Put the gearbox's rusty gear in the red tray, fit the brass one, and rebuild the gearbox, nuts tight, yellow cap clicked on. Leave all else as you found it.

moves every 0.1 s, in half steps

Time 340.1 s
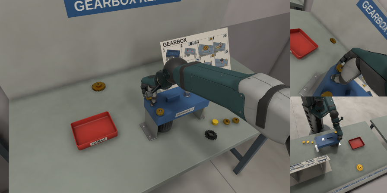C543 R509632381500600500449500586022t514523624i515576626m506543574e571559284

R458500550500498500500
R494504552500504500500i500499500
R534500527500508500500
R549494522502510501500
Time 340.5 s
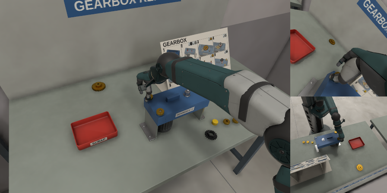C543 R507632389500600499450501587021t521521624i515571625m506543574e568563291

R549498529502510501500t494501500
R548500494
R542500450t495510499
R506496448500496500500t499503500
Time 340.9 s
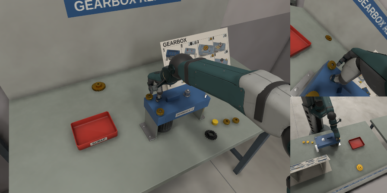C543 R516632389500600500454500589021t515521625i515571625m506543574e573559286

R465498475498492499500
R448502479498490499500t501499500i501498500
R445502466500488500500
R450498501i502489499
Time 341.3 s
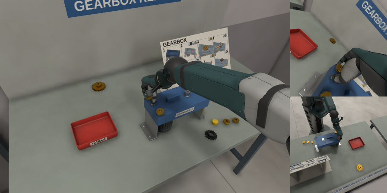C543 R509632381500600500449500586022t515523624i515576626m506543574e571559284

R458500550
R494504552498504499500i500499500
R534500527500508500500
R551496523502510501500
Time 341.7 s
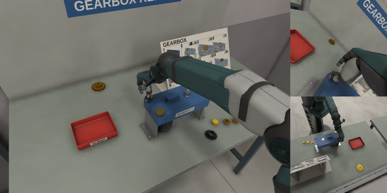C543 R507632389500600500450500587021t522521625i515570625m506543574e568563291

R549500529500508500500t494501500i500501500
R546500493500506500500t494508499
R538500449t495510499
R504496448502496501500t498503500
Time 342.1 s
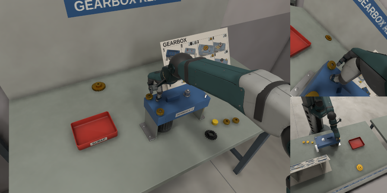C543 R517632387500600500455500589020t515523624i515571625m506543574e573559286

R466500473501490498500
R448504479498488499500t501499500
R445502466498490499500t501499500i502493500
R450498501i502489499
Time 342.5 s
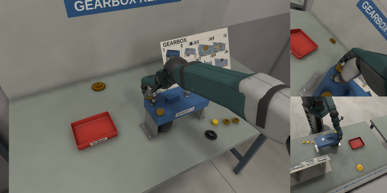C543 R509632381500600500449500586022t515523624i515575626m506543574e571559284

R460498550
R496504550500504500500i500499500
R535502525500508500500
R552496521502508501500i500501501
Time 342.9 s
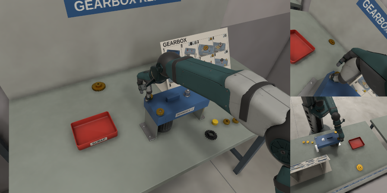C543 R507632389500600500451500587021t521521625i515571625m506543574e568563290

R550500531500508500500i500501500
R545500495500506500500
R538500449t496508499
R505494446502496501500t499502500
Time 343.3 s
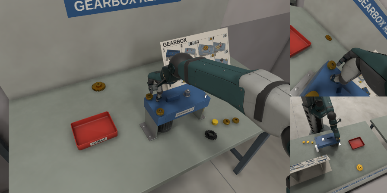C543 R516632389500600500455500589021t515521625i515571625m506543574e573559286

R468498474500492500500
R448504479498490499500t501499500
R447502461499488497500i502493500
R467500465i503488499
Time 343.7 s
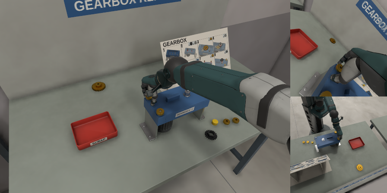C543 R509632381500600500449500586023t515522625i515577626m506543574e571559284

Ri501491499
R497502501500500500500i500499500
hold
R496500505i499502500
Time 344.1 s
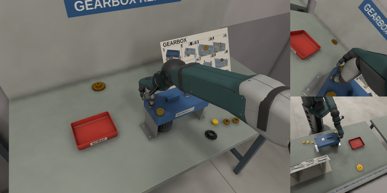C543 R508632379500600500448500585020t515522624i516570625m506543574e571558283

R479500535
R470502563
R498504553500504500500
R537500526500508500500
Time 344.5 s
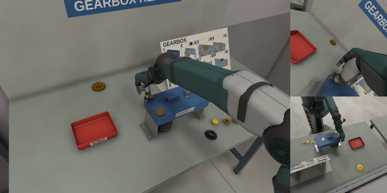C543 R505633389501600499449501586021t517521625i515571625m506543574e567563291

R552496521502510501500
R549498529502510501500t494502500
R546500493t493508499
R541500448t495509498
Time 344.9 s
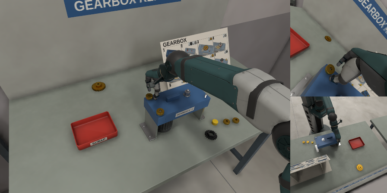C543 R515632391500600500454500589022t516521625i515571625m506543574e571561289

R504496448500496500500t498503499
R465498475498492499500t501500500
R448504479498490499500
R445502464500490500500i502494500
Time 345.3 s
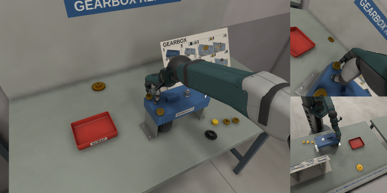C543 R514632384500600500452500587023t515523624i513578626m506543574e572559285

R450500501500492500500i503489499
R458502550500498500500
R494506552498504499500i500499500
R534500527500508500500
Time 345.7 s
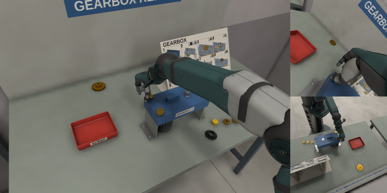C543 R505633388500600499449501586019t517522624i516570625m506543574e567563291

R551494523502510501500t498500500
R551496530502510501500t494501500
R546498493
R539498447t495509499
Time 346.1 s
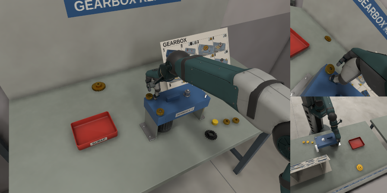C543 R515632391500600500454500589022t517520625i515571625m506543574e571561289

R504496448500496500500t498503500
R465500475498492499500t499500500
R448504479498490499500t501499500
R445502466500488500500
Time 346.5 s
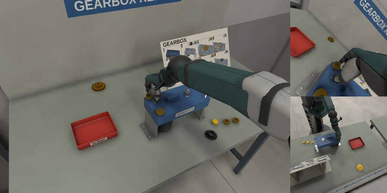C543 R512632384500600500451500587024t514523624i513580626m506543574e572559284

R448498500i503489499
R458498550i501492499
R494504552498504499500i500499500
R534500527500508500500
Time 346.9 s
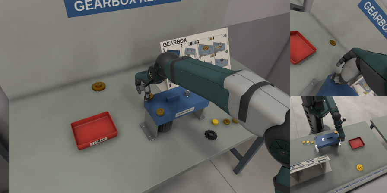C543 R505632388500600499449501586019t517522624i516570625m506543574e568563290

R551496523502510501500
R551500530500508500500
R548500494500506500500
R540500450t495508499
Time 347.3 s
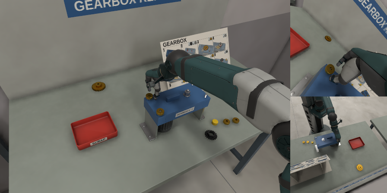C543 R515632391500600499454501589022t516520625i516571625m506543574e571561289

R504496448502496501500t499502500
R465500475500490500500
R448504479498488499500
R445502466498488499500
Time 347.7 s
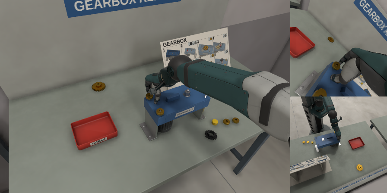C543 R512631384500600500451500587024t514522625i513580626m506543574e572559284

R448498500i502489499
R456500549
R493504553498504499500i500499500
R534500527500508500500
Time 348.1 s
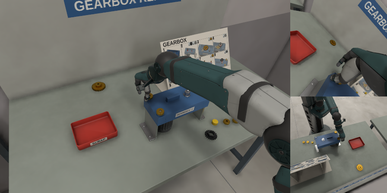C543 R505632389501600499449501586020t517522625i515570625m506543574e567563291

R551496523502510501500i500501500
R551498530502510501500t494501499
R547500496t494508499
R540500450t495509498
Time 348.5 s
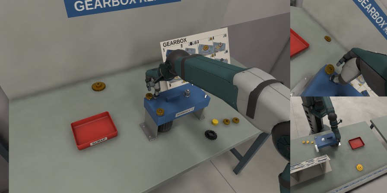C543 R515632391500600500454500589022t516521624i516571625m506543574e571561289

R504498448500496500500t498503500
R466500473500492500500t499500500
R449506477498490499500t501499500
R451502467498490499500t501499500
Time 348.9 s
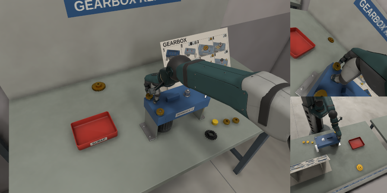C543 R513631384499600501452499587023t514523624i514578626m506543574e572559284

R452502502498492499500i501490499
R457504551500498500500
R491506553500504500500i500499500
R534500527500508500500
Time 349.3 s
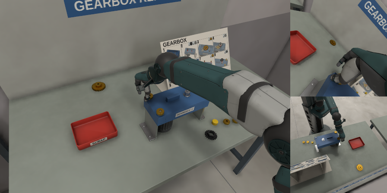C543 R505632389500600499449501586020t517522624i515570625m506543574e567563291

R552494521502510501500
R547500532502508501500
R528502510500504500500t496508499i500501500
R515500474t499504499i500504500
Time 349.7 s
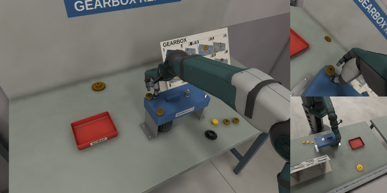C543 R513632392500600500454500589021t515521624i515571625m506543574e570563291

R496494464500496500500t500499500i500503500
R478496476500494500500t501497500
R480500490
R493500497500498500500
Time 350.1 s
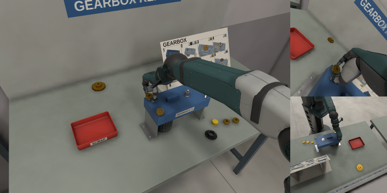C543 R511631387500600500452500587024t515520624i515574625m506543574e571561288

hold
R498500499t500505500i500496500
hold
Ri500496500
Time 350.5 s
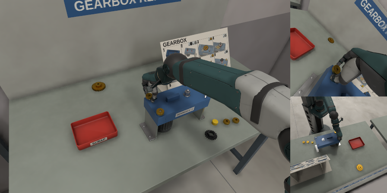C543 R511631386500600500451500587020t515523624i515571625m506543574e571561288

Rt500504500i500496500
Ri500496500
Rt500503500i500496500
Rt500503500i500501500
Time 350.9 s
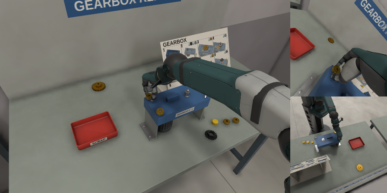C543 R511631386500600500451500587014t515527624i516569626m506543574e571561288

Rt500504500
Rt500502499i500496499m500500499
Rt500504499i500490498m500500497
Rt500505499i501490498
Rm500500497
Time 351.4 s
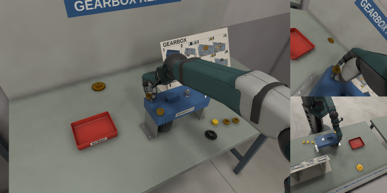C543 R511631387500600500451500587013t515527624i515567625m506543572e571561288

Rt500506499m500500497
R500498500m500500497
R500496500m500500497
R500494500m500500497
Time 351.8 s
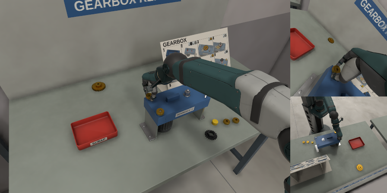C543 R511631387500600500451500587013t515527624i516567625m507544568e571561288

R501494498
R501490498t501507498m500500497
R500480500
R504474491
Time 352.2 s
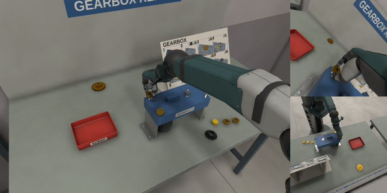C543 R511629386500600500451500587013t515527624i516567625m507544565e571560287

R506476474m500501498
R512482451500498500500
R518488425500496500500
R523492408500494500500
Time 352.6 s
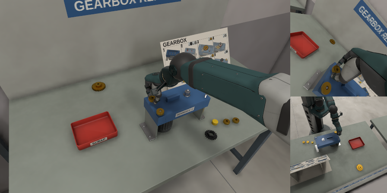C543 R514625374500600500449499586014t515527624i516567625m507545563e575555278

R522496399498492499500
R522512399498492499500
R523530403498492499500
R520552415498494499500
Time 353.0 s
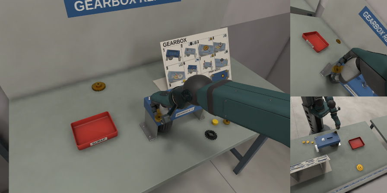C543 R519629353500600501445499583014t515527624i516567625m507545563e584550262

R514574430498494499500
R509590447
R505598463498496499500
R501600477
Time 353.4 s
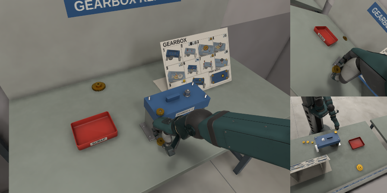C543 R521648343500600500442500581014t515527624i516567625m507545563e585549259

R502600486
R501590492
R500572496
R501552498
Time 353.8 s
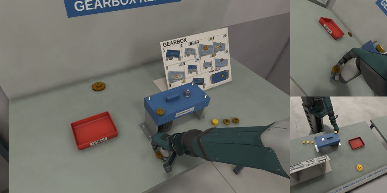C543 R521665341500600500442500581014t515527624i516567625m507545563e579552268

R501536498
R500520500t500503499i500496499
Rt500499500i500499500
Rt500498500i500502500
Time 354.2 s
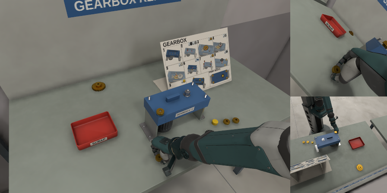C543 R521670341500600500442500581015t515526624i515567625m507545563e576553271

Rt500496500i500505500
R500500500t500494500i500507500m500499503
Ri500505500m500500506
Rm500500506
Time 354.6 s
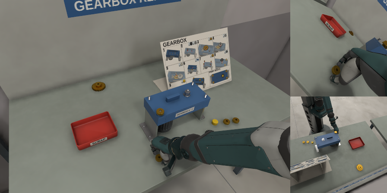C543 R521670341500600500442500581023t515521624i515574625m507544566e576553271

Rm500500506
Rm500499505
Rm500500504
hold
hold
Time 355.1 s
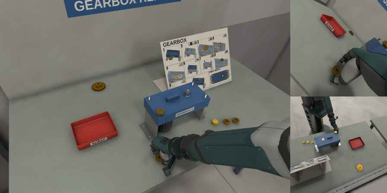C543 R521670341500600500442500581025t515519624i515574625m507544573e576553271

R500480500
R500456500
R501428503
R501410507
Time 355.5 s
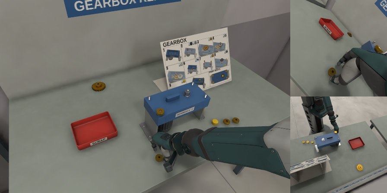C543 R521664341500600500442500581025t515519624i515574625m507544574e580551266

R501398509500502500500
R501392513
R502394522500504500500t500504500i500496500
R503400534500506500500t500503500i500497500
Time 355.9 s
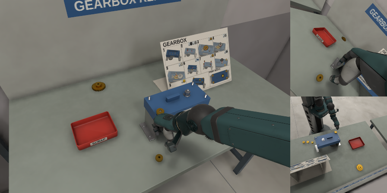C543 R522639344500600500443500582023t515520624i515573625m507544574e587549257

R505420550500508500500t500503500i500497500
R508444564500508500500t500499500i500501500
R509472582501510498500t500503500i500496500
R512492592500512500500t500500501i499500500
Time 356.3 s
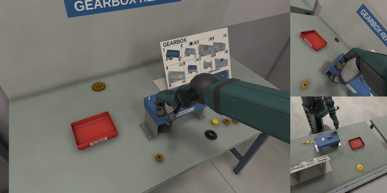C543 R523626355500600500448500585021t515522624i515571625m507544574e585550261

R511510574500510500500
R509520547500506500500t500499500i500502500
R506528522
R503534508
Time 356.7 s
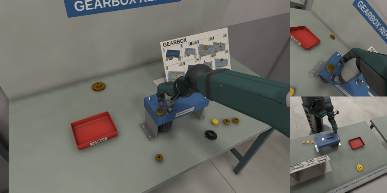C543 R524629369500600499453501588020t515523624i515571625m507544574e581552270

R501524503502500501500
hold
hold
hold
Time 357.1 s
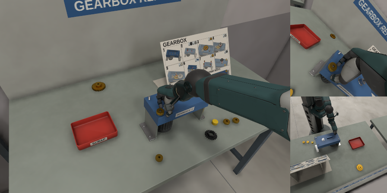C543 R525632369500600500453500588020t515522624i515571625m507544574e580552271

R518500483500502500500
R527500470
R500498474500498500500
R463500485500492500500
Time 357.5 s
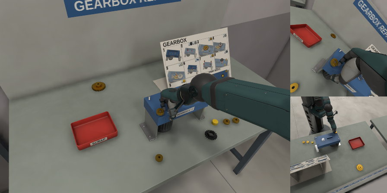C543 R526632365500600500453500588022t515522624i514575625m507544574e583551267

R448502479500488500500
R447502467498486499500i502493500
R450500501i502489499
R458498550500498500500i501490499
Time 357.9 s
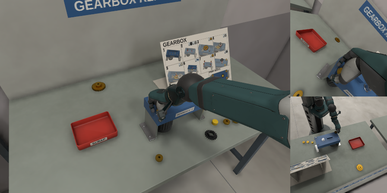C543 R516632365500600500447500585020t515522624i515571625m507544574e580552269

R492502551500504500500i500498500
R532500526500508500500i500501500
R550496521502512501500i500502500
R549500529502510501500t494502500
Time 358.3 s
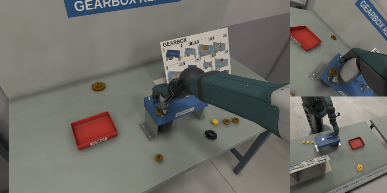C543 R522632371500600500453500588027t519515625i515570625m507544574e578553274

R545500495500506500500t493508499
R540500451500502500500t495508499
R506496448502496501500t499502499
R466500473500490500500t501500500
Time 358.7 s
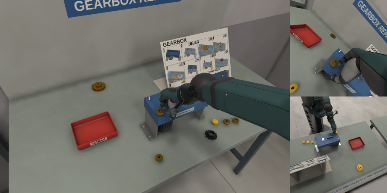C543 R526632365499600501453499588021t514523624i514574625m507544574e583551267

R449504477498488499500
R447502467498488499500
R450500501500492500500i502489499
R456498549i501491499
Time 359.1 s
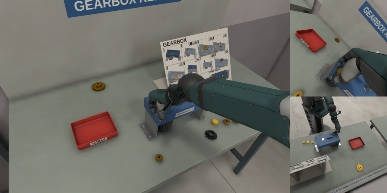C543 R517632363500600501447499585020t515523624i515572625m507544574e580552269

R492502551498504499500i500499500
R533500525500510500500
R551496523502512501500
R549500529502510501500t494501500
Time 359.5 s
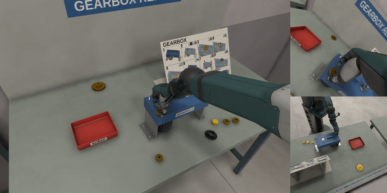C543 R520632370500600500452500588026t522516625i515571625m507544574e578553274

R545500495500506500500t493507499i500501500
R540498450t495509499
R506496448500496500500t498503499
R467500475500490500500t499500500
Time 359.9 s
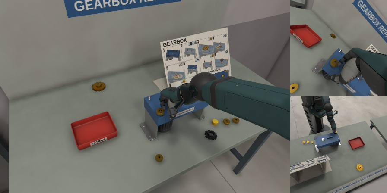C543 R527631365500600500454500589020t514524624i514573625m507544574e583551267

R448504479500488500500t501499500i501498500
R447502467500486500500i502493500
R450500501i502489499
R458500550498498499500i501492499
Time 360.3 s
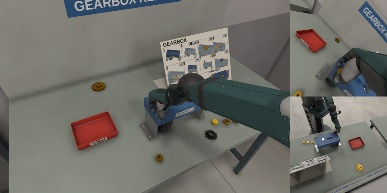C543 R516632365500600500447500585019t515523624i515570625m507544574e580552269

R492504551498504499500i500499500
R532502526500508500500i500502500
R551498523502512501500
R548500531502512501500t494501500
